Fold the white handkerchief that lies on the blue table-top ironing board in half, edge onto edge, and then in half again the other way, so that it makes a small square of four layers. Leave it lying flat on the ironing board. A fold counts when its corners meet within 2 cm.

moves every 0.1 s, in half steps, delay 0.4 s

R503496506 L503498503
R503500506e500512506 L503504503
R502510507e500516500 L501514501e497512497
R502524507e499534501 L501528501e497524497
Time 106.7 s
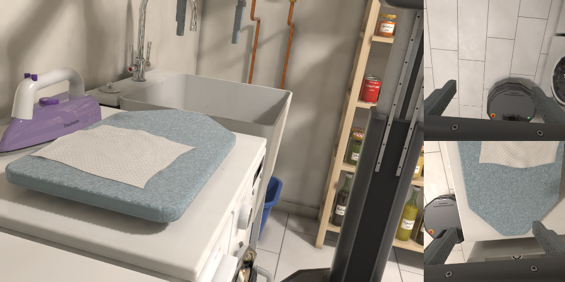C519 R498524469500600500404500527110e493436535 L651538345500600500404500527110e678505410

R502538504e499566510 L501540501e497534497
R502548504e498594517 L503550503e497542500
R502546504e499584513 L503548503e499540499
R503540506e500566506 L503542503e499538499
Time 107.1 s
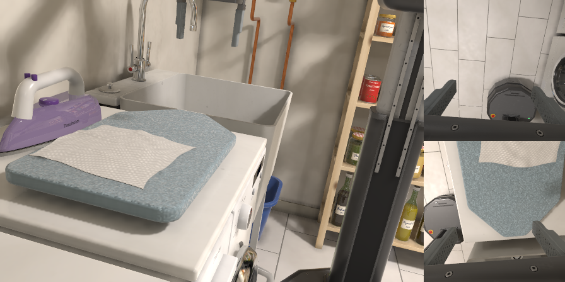C519 R498527469500600500404500527110e493440535 L651542345500600500404500527110e678508410

R503536506e500554503 L504538501e497536497
R504536504e500554503 L504540501e497536497
R503534503e500546500 L501538501e497536497
R502536504e500544500 L501536501e497536497
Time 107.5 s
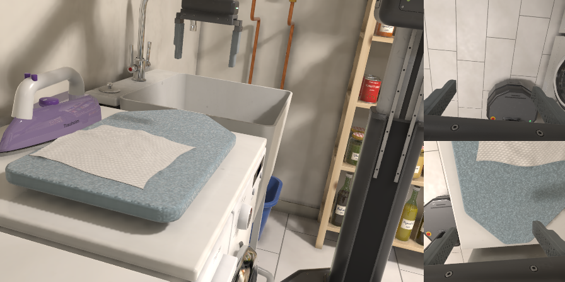C519 R498538469500600500404500527110e493456537 L650553345500600500404500527110e678518410

R500538506e499548501 L501538501e497538497
R502534504e500538497 L503536503e498536496
R503524506e502500486 L503526503e498534496
R503508506e501492490 L504512501
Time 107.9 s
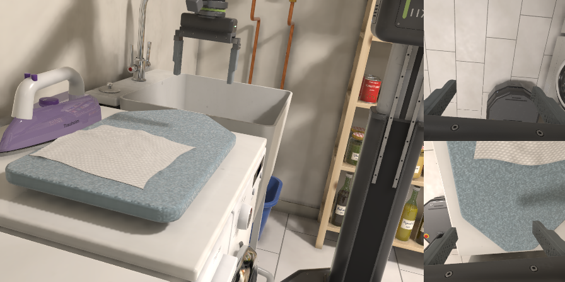C519 R498547469500600500404500527110e493465537 L651562345500600500404500527110e678528410

Re500504500
hold
hold
L500500503
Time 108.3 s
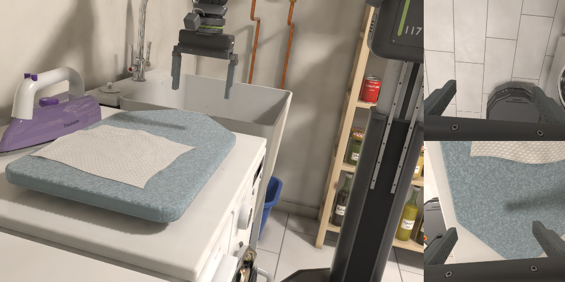C519 R498554469500600500404500527110e493466535 L651568345500600500404500527110e678535409

R502496504500500500460
R489498500500510500460
R470498497499524501460
R453500491499530501500
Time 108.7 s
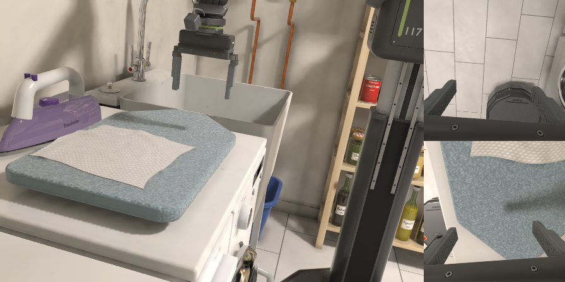C519 R498553469500600500404500527110e493466535 L651568345500600500404500527110e678535410

R439500486500532500460
R429504482500532500460
R424506481500530500463
R426506479500530503500
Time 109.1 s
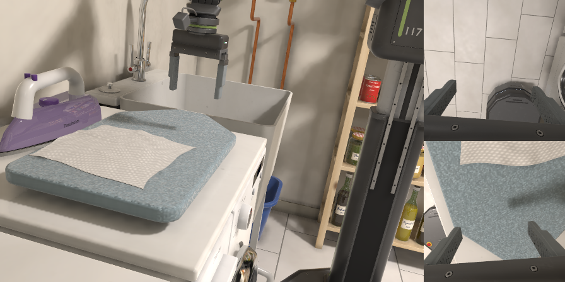C519 R491554467500600500409500541082e492475537 L651568345500600500404500527110e678535410

R426508479500532503500
R424512478500532503500
R423514479500532503500
R430516481499532501500
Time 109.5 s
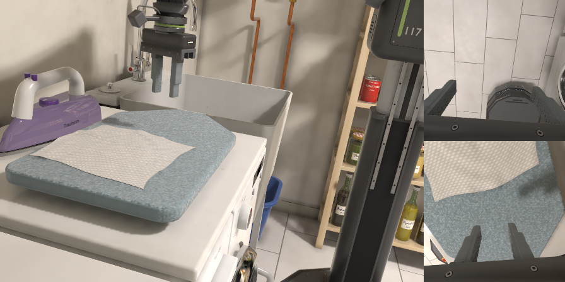C519 R474555463500600500422500562031e492494534 L650568345500600500404500527110e678535410

R440516485499532501500
R454516487500532503500
R467514491500532503500
R483508498500522503500
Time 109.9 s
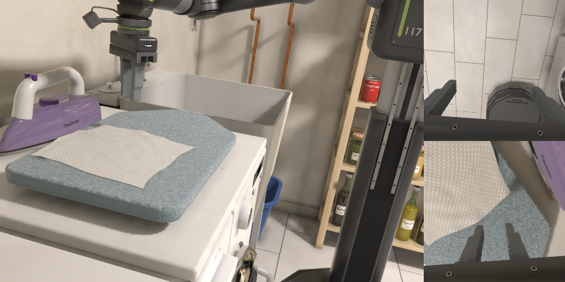C519 R457559458501600500439501580031e493507522 L651568345500600500404500527110e678535410

R496500502
hold
hold
hold
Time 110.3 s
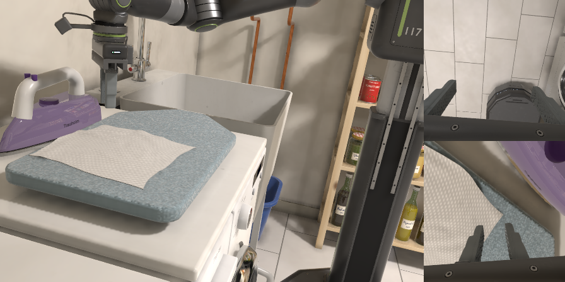C519 R449562455501600500458500591031e494511514 L651568345500600500404500527110e678535410

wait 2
R503494503
R504494504
hold
R503498503
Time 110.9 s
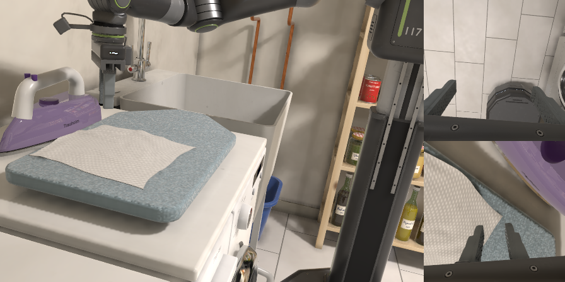C519 R449562455500600500458500591031e494511514 L651568345500600500404500527110e678535410

hold
R501502501
R499514504
R496528507499498499500
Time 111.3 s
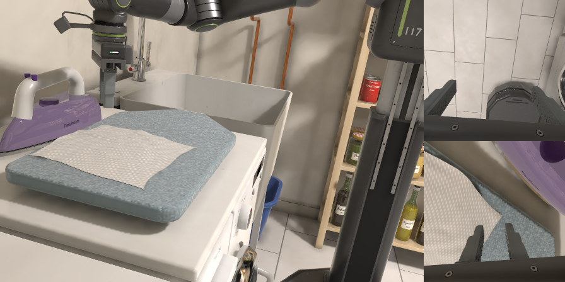C519 R449562456500600500458500591031e494510515 L651568345500600500404500527110e678535410

R495540509497496497500
R496542507497496500500
R500536506497496500500
R503528503
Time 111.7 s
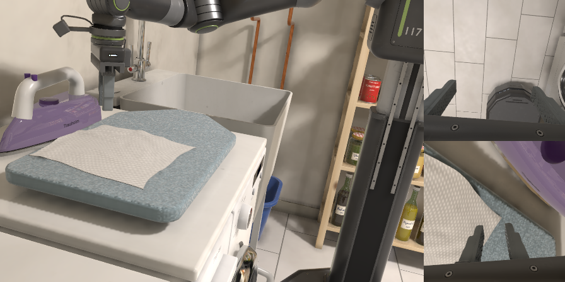C519 R448565456500600499458501591031e494512514 L651568345500600500404500527110e678535410

R503518503497498500500
R503510503497498500500
R502512504499498499500
hold
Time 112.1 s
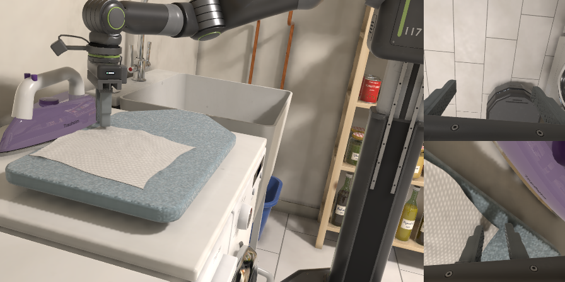C519 R448574457502600498455503589030e496516513 L650568345500600500404500527110e678535410

R503512503
hold
hold
R504508498
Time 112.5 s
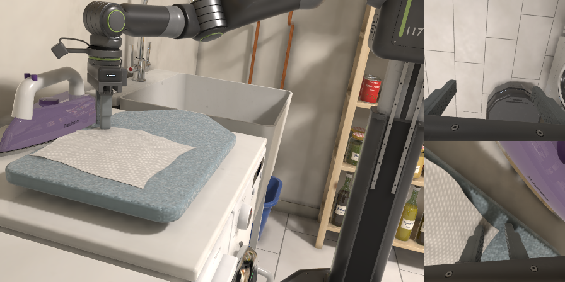C519 R448574457501600496454504589030e496516513 L651568345500600500404500527110e678535410

R507504496499500499490
R508504491
R510504490499500499479
R511504486
R512504484499500499469
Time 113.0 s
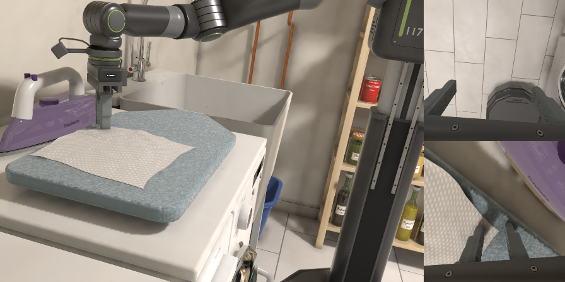C519 R448574457502600497454504589031e496516513 L651568345500600500404500527110e677535410

hold
hold
R502504507
hold
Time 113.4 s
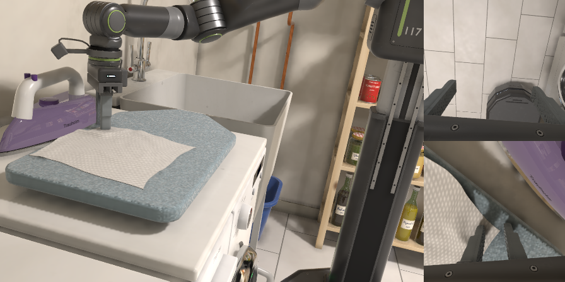C519 R449574454502600497454504589013e496517511 L651568345500600500404500527110e678535410

R502506504500500500500
hold
hold
hold
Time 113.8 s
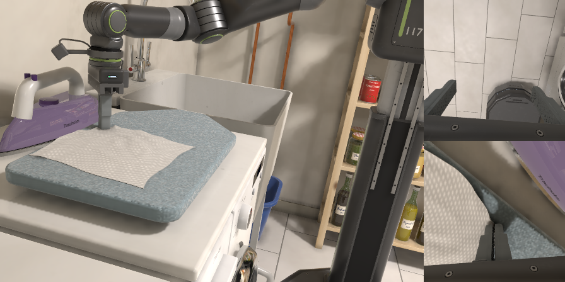C519 R449574454502600496454504589002e496517511 L651568345500600500404500527110e677535410

R504498504500486503500
R509488503500472506500
R513474498500466506500
R520462497499466504500
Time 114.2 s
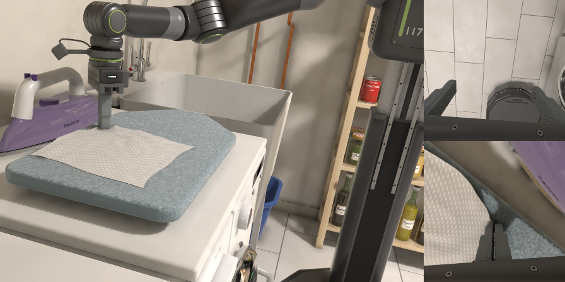C519 R449574454502600496454505589002e496517511 L651568345500600500404500527110e677535410

R528456494499466504500
R535454492500466506500
R541458489500468506500
R546464486500468503500
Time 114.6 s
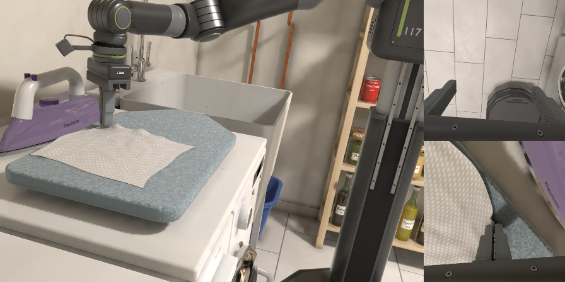C519 R451570453499600496434503575002e495515515 L650568345500600500404500527110e678535410

R551472484500466503500
R552478486502466504500
R553482484502468504500
R555486483502468504500
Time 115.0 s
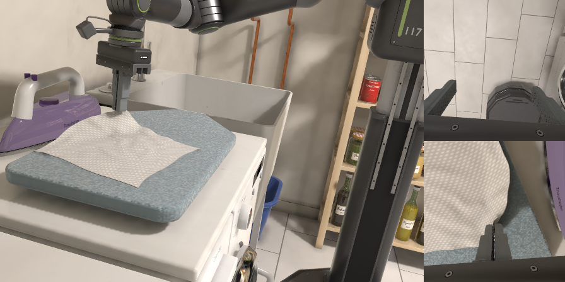C519 R460561450496600495417500556002e494512518 L651568345500600500404500527110e678535410

R556492481500466506500
R558498483500466506500
R556502484502468504500
R556506484502468504500
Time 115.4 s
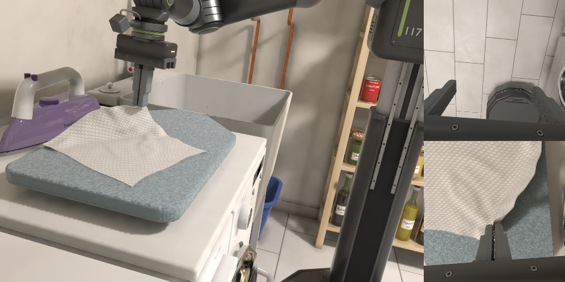C519 R471557446494600495406496533002e495513518 L651568345500600500404500527110e678535410

R553514484503466506500
R552520486503466506500
R544522489503468506500
R531522493503468506500
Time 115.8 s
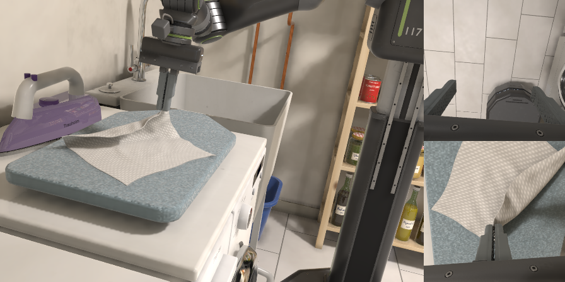C519 R483558442491599494401492508002e498520516 L651568345500600500404500527110e678535410

R521520498504466504500
R514514500504468504500
R507506501502482504500
hold
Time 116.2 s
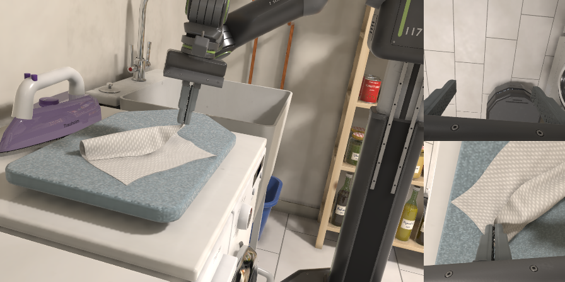C519 R492563439489599494402488482002e503530512 L651568345500600500404500527110e678535410

R501498501
hold
hold
hold
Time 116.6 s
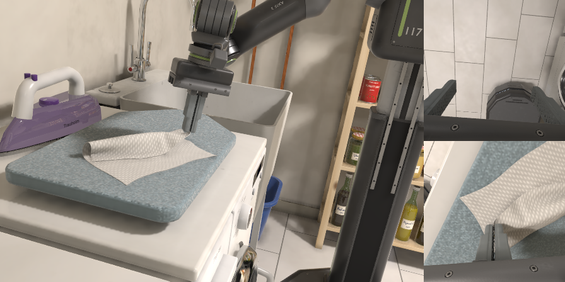C519 R494565438487599494407486467002e506533512 L651568345500600500404500527110e678535410

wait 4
R506486500494506503500
R511472497490514507500
R522468488488518510500
R532474481488518510500
R538494478489516509500
R538514478489516509500
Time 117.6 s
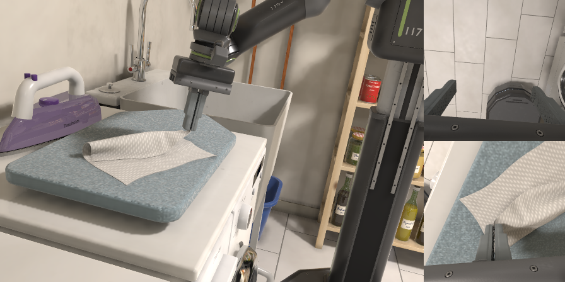C519 R494563438484598491405482473002e505532512 L650568345500600500404500527110e678535410

R528522485486516509500
R515518495486516509500
R506510500492510506500
hold
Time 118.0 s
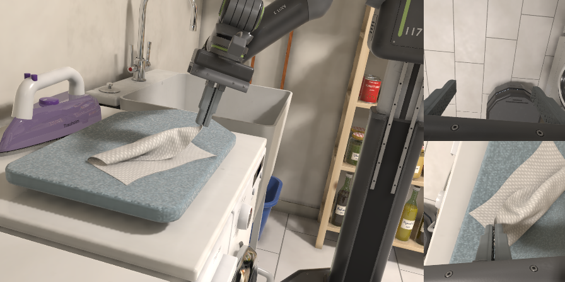C519 R502561433476596485404474488002e512540507 L651568345500600500404500527110e678535410

R501498501
hold
R504498501
R510506498
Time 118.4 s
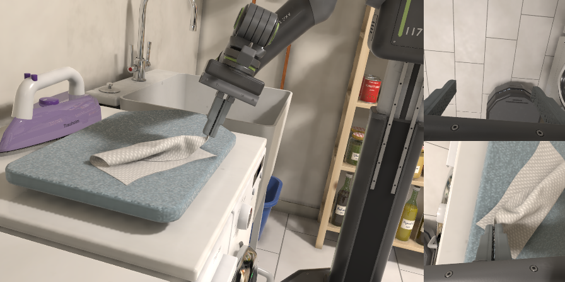C519 R503564432470594481405469497002e517545508 L651568345500600500404500527110e677535410

R514516497
R513524498
R508526500500500500522
R506524500
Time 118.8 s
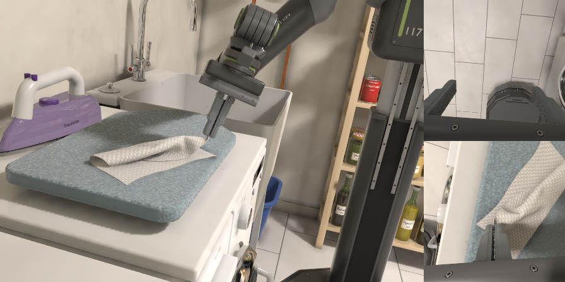C519 R504565431470594481405469497002e518546507 L651568345500600500404500527110e677535410

R501516501
R501508501
hold
R503498503
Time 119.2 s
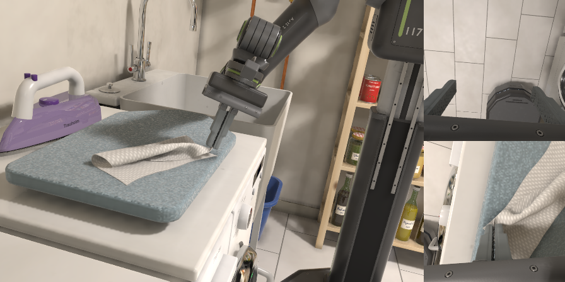C519 R506571431471594481405470497002e523550508 L651568345500600500404500527110e677535410

hold
hold
hold
R500484500498514493508
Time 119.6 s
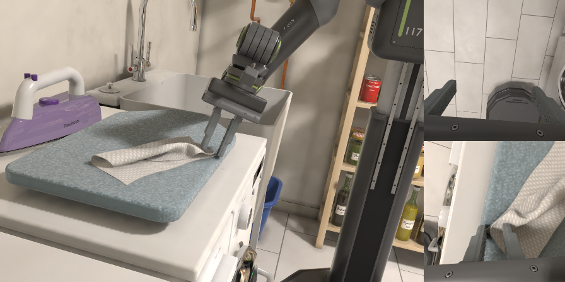C519 R506572431471594481405469497024e523550508 L651568345500600500404500527110e677535410

R496468499497528486500
R486456492497532486500
R474452484497532486500
R461454477498534484500
R448460470500534486500
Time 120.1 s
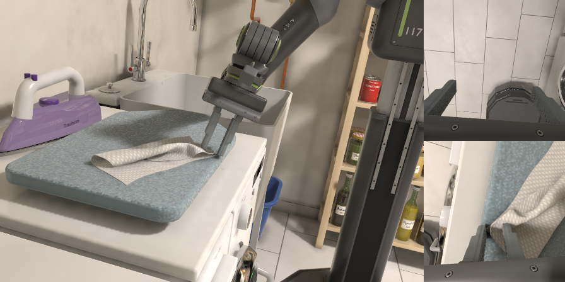C519 R505570431473595483404473504024e520548506 L651568345500600500404500527110e677535410

R443468468501532487500
R440478465501532487500
R438486463500532489500
R437490465500532489500
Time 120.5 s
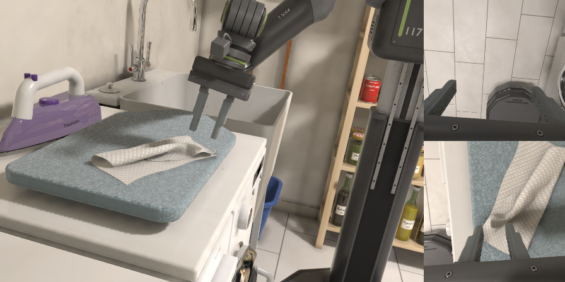C519 R498560426480597487406484529032e510537498 L651568345500600500404500527110e677535410

R438498463501534490500
R438504463503534489500
R445510468504534490500
R454514473504532493500
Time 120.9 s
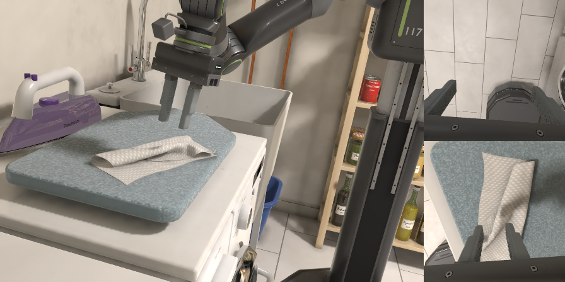C519 R483557418487599492415493552032e506528487 L650568345500600500404500527110e678535410

R471518481504532493500
R484518491504532493500
R496512499503518497500
R501502501500506500500
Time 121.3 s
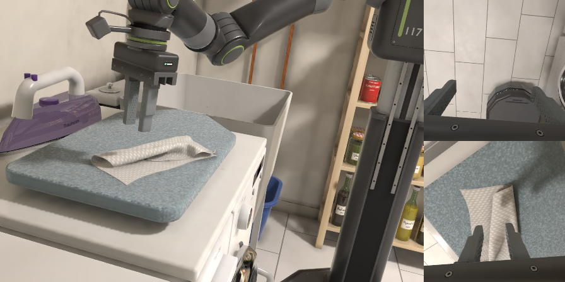C519 R470558410496600497431499573032e507520473 L651568345500600500404500527110e678535410

hold
hold
hold
hold
